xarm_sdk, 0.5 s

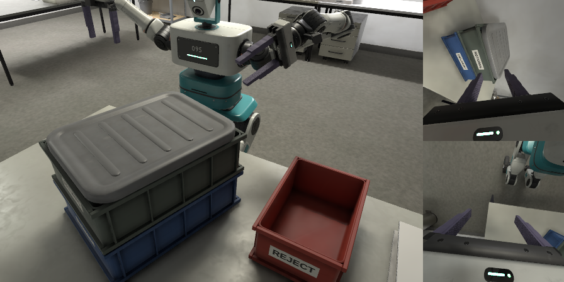R 343 -312 301, 0 0 -100, 0 100 0, 128. L 423 346 325, 79 -45 -41, 35 -20 91, 64. Camera 1174 689 651, -71 -42 -57, -52 86 1
right.set_servo_cartesian([343.1, -311.8, 301.3, 180.0, 0.0, 180.0])
right.set_gripper_position(850)
left.set_servo_cartesian([422.8, 345.8, 325.2, 113.9, -0.1, 60.4])
left.set_gripper_position(426)

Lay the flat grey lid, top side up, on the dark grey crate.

finish()
